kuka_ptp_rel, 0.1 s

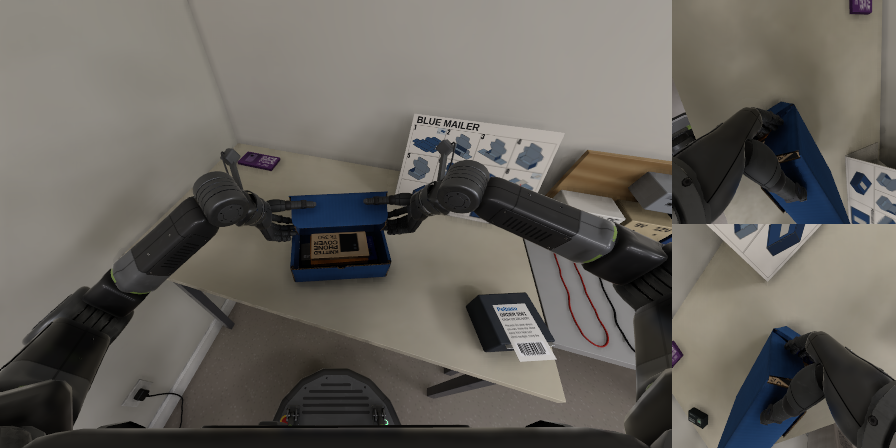R joints 65 51 -70 113 67 -63 152, 490 -106 976, 28 86 -42, 28 -49 -82, 96, tips 16 -12 123, 21 106 124, 4 106 125, -12 107 122, -27 101 104. L joints 42 37 -41 119 49 -85 155, 477 88 975, 39 -82 -42, -22 -52 82, 96, tips 15 12 122, 21 -106 124, 4 -105 126, -12 -107 121, -28 -104 102. Torso joints 323. Base. Head 0 49. Camera 82 0 1410, 64 0 -77, 0 -100 0

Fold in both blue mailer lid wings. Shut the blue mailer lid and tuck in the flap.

R: PTP_REL {A1 -2.57, A2 1.05, A3 -0.35, A4 2.33, A5 -5.86, A6 2.22, A7 2.47}
R: GRIP(87.8)
L: PTP_REL {A1 -2.71, A2 0.83, A3 -0.71, A4 2.06, A5 -4.31, A6 2.34, A7 0.53}
L: GRIP(87.2)
